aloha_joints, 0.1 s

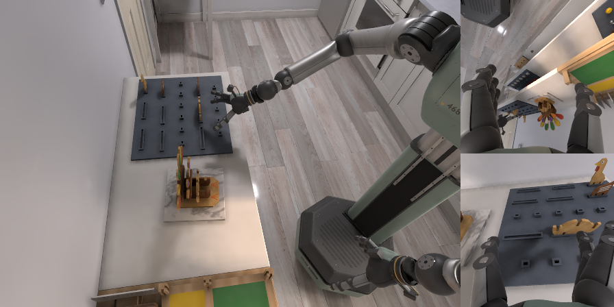R joints -32 51 14 97 1 -24 152, 503 -644 109, 78 -38 -50, -43 -90 1, 126, tips 0 -76 145, 23 103 129, 0 74 147, -23 103 129. L joints 94 43 -110 112 -48 0 -9, 504 83 184, 10 -41 -91, 97 24 0, 126, tips 0 76 145, 23 -74 147, 0 -74 147, -23 -74 147. Torso joints 830. Base. Camera 909 57 954, -34 -48 -81, -85 53 4
[1.638, 0.752, -1.922, 1.954, -0.833, -0.001, -0.159, 1.00, 0.000, 0.076, 0.145, 0.023, -0.074, 0.147, 0.000, -0.074, 0.147, -0.023, -0.074, 0.147, -0.560, 0.894, 0.237, 1.692, 0.010, -0.426, 2.655, 1.00, 0.000, -0.076, 0.145, 0.023, 0.103, 0.129, 0.000, 0.074, 0.147, -0.023, 0.103, 0.129, 0.830, 0.000, 0.000, 0.000]

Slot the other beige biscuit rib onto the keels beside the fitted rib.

[1.635, 0.751, -1.924, 1.952, -0.830, -0.003, -0.161, 1.00, 0.000, 0.076, 0.145, 0.023, -0.074, 0.147, 0.000, -0.074, 0.147, -0.023, -0.074, 0.147, -0.594, 0.876, 0.331, 1.604, -0.061, -0.306, 2.643, 1.00, 0.000, -0.076, 0.145, 0.023, 0.103, 0.130, 0.000, 0.074, 0.147, -0.023, 0.104, 0.128, 0.831, 0.000, 0.000, 0.000]
